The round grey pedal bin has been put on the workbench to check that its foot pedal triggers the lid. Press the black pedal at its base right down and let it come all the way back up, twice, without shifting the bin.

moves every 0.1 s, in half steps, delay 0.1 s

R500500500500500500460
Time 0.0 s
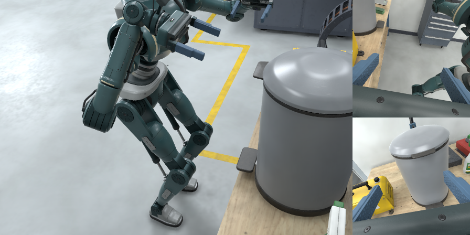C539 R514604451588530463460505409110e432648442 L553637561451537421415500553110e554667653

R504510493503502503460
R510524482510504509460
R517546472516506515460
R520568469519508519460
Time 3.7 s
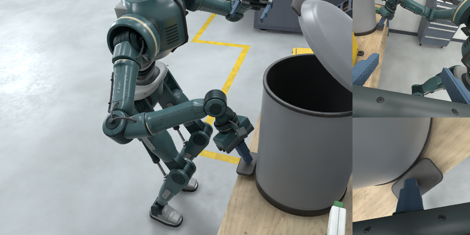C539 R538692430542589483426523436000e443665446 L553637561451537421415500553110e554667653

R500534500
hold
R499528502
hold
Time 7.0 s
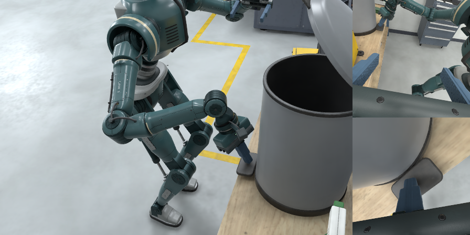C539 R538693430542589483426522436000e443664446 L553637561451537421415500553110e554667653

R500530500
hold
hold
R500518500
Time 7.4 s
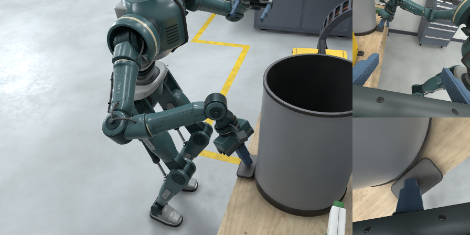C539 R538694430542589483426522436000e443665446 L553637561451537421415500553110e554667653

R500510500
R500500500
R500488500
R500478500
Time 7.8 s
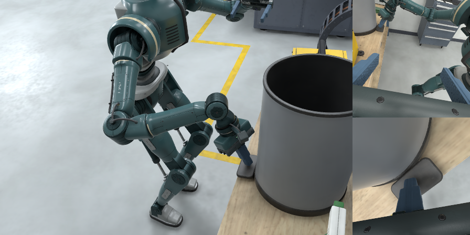C539 R538694430541590483426522437000e444665446 L553637561451537421415500553110e554667653

R500474500
R500474500
R500474500
R500472500
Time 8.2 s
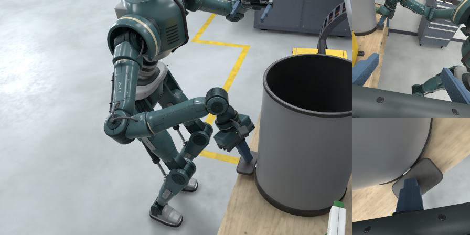C539 R538689430540590484426522437000e445663445 L553637561451537421415500553110e554667653

R498470501500500500540
R490462505500500500540e499494498
R476454509500500500540
R457444516500500500540
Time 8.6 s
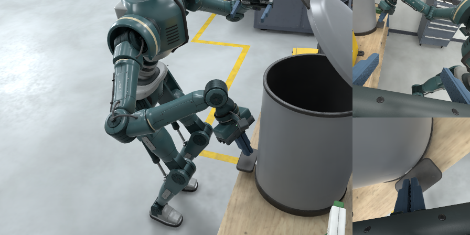C539 R537682430540590484426522437007e446661444 L553637561451537421415500553110e554667653

R440436524500500500540
R427432528500500500540
R423434533500500500540e434450498
R428444530502500501540e450478506
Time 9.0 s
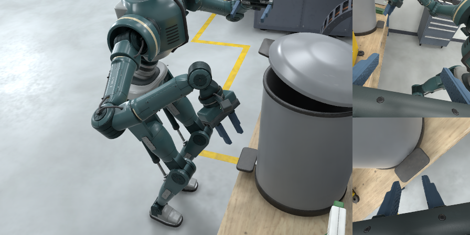C539 R525669435541590483426522437043e436653442 L553637561451537421415500553110e554667653

R437456527502500501540
R455470518502500501540
R469482511499500502540e488508505
R486492506e489496501
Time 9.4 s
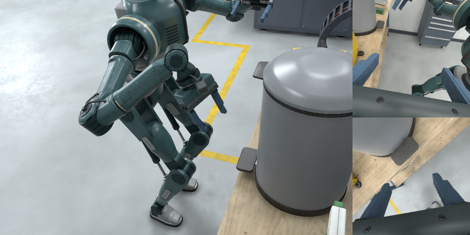C539 R512659440541590483426522437079e428653444 L553637561451537421415500553110e554667653

hold
R500500500
hold
hold
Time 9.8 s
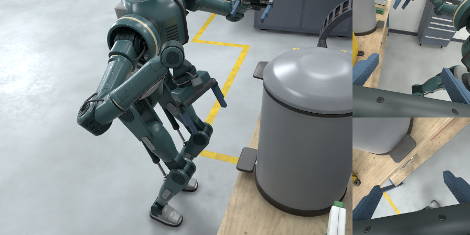C539 R511658441541590483426521437110e427652444 L553637561451537421415500553110e554667653

hold
hold
hold
hold
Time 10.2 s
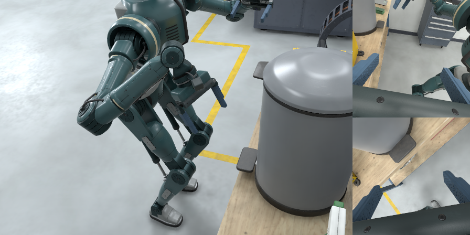C539 R511658441540590483426521437110e427652444 L553637561451537421415500553110e554667653

hold
hold
hold
hold
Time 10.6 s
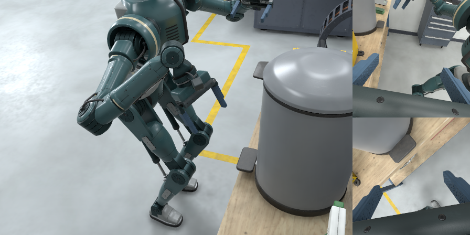C539 R511658441540590483426521437110e427652444 L553637561451537421415500553110e554667653

done
